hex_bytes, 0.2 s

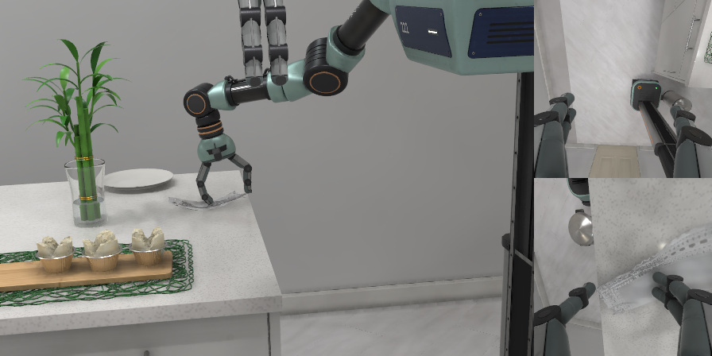R -111 478 1708, 21 98 3, -96 21 -16, 78, tips 0 -47 145, 12 48 146, -12 48 147. L -12 72 739, 0 100 0, -12 0 99, 126, tips 0 75 145, 12 -74 147, -12 -74 147. Camera 1415, -1 25 97, 100 4 0

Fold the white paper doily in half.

80781478E7E081585E83E80084A8008007997FD80079B7FF803804800800800800000800800800800800800800800800
